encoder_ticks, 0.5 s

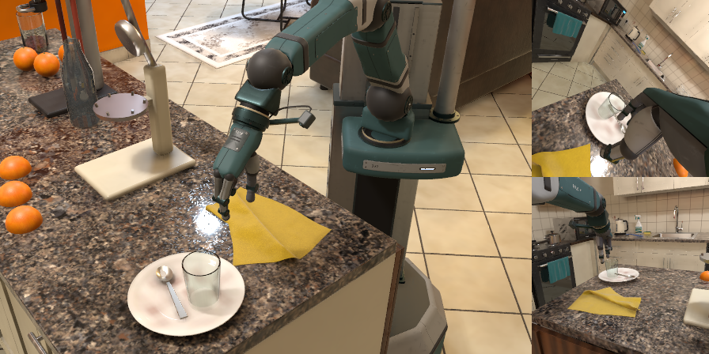R joints 30 27 71 42 2, 643 -319 137, 5 -1 -100, 85 -52 4, 37, tips 15 7 124, 15 75 125, 6 44 75. Torso joints 492. Camera 1475 -203 758, -83 -7 -56, -8 100 0
2390,2353,2859,2531,2066,37,15,7,124,15,75,125,6,44,75,492

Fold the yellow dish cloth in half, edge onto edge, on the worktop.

2396,2344,3029,2397,2075,20,15,19,124,15,68,125,6,44,75,492
